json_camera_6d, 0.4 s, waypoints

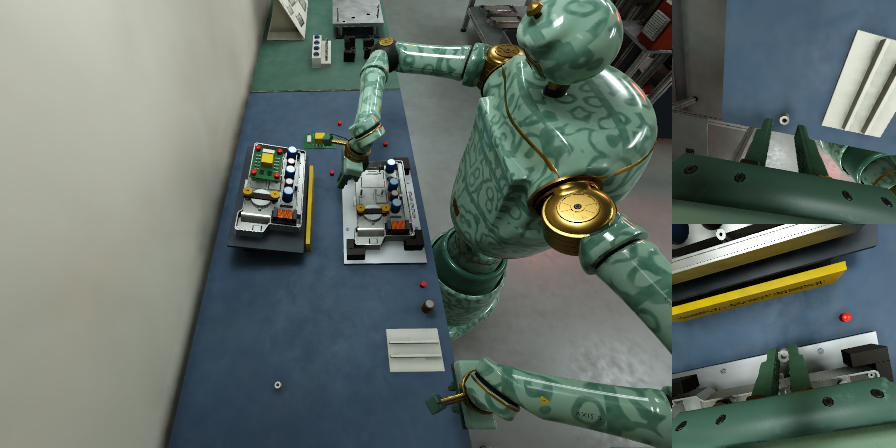R 16 -128 960, -30 53 80, 0 -83 55, 13. L 257 373 670, 1 55 83, 0 -83 55, 29. Base. Camera 819, -1 -55 -84
{"right": {"position": [0.016, -0.128, 0.960], "rotation": [-0.953, -0.165, -0.253, -0.002, -0.835, 0.551], "gripper": 0.013}, "left": {"position": [0.257, 0.373, 0.670], "rotation": [-1.000, 0.007, 0.009, -0.001, -0.835, 0.551], "gripper": 0.029}, "base": [0.000, 0.000, 0.000]}

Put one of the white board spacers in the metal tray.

{"right": {"position": [0.070, -0.197, 0.964], "rotation": [-0.956, -0.160, -0.246, 0.000, -0.838, 0.546], "gripper": 0.000}, "left": {"position": [0.257, 0.373, 0.670], "rotation": [-1.000, 0.007, 0.009, -0.001, -0.834, 0.551], "gripper": 0.029}, "base": [0.000, 0.000, 0.000]}
